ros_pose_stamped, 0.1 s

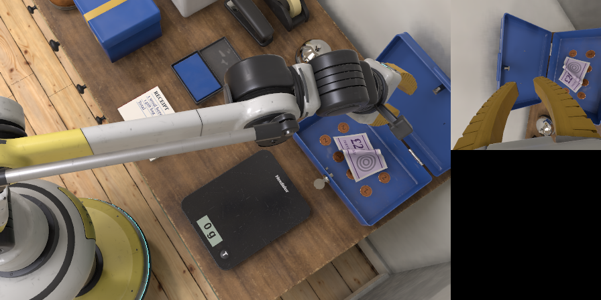R 757 -244 224, 64 -12 -76, -75 -32 -58, 30. Camera 302 -364 1022, 18 24 -95, 84 -55 2
pose: {position: {x: 0.7568, y: -0.2440, z: 0.2243}, orientation: {x: -0.750, y: 0.562, z: -0.314, w: 0.153}}
gripper: {position: 0.0304}

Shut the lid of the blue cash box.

pose: {position: {x: 0.7857, y: -0.2400, z: 0.2473}, orientation: {x: -0.695, y: 0.616, z: -0.289, w: 0.231}}
gripper: {position: 0.0296}
